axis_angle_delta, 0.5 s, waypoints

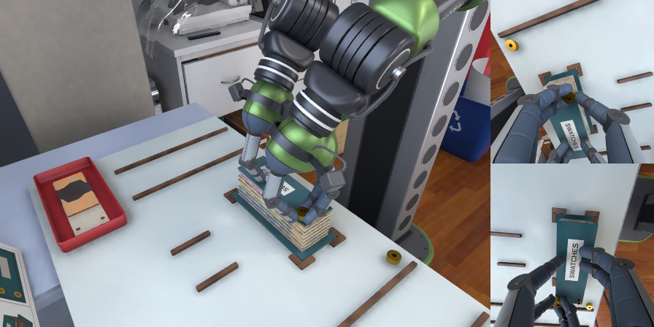R 462 117 98, 0 0 -100, -98 -18 0, 20, tips 0 -19 146, 12 18 147, -12 17 146. L 486 219 92, -4 2 -100, 93 -37 -5, 3, tips 0 11 145, 12 -8 146, -12 -11 146. Base. Camera 749 465 446, -46 -66 -60, -81 59 -3

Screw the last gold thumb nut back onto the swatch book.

right position: 0.0 0.0 0.0; thumb: 0.0 0.1 0.0; index: 0.0 0.0 -0.1; middle: 0.0 0.0 0.0
left position: -0.5 0.1 0.4; rotation: -0.02 -0.05 -1.00 24.2; gripper: 2.8; thumb: 0.0 1.2 0.1; index: 0.0 -1.4 0.1; middle: 0.0 -1.1 0.0
base: 0.0 0.0 0.0
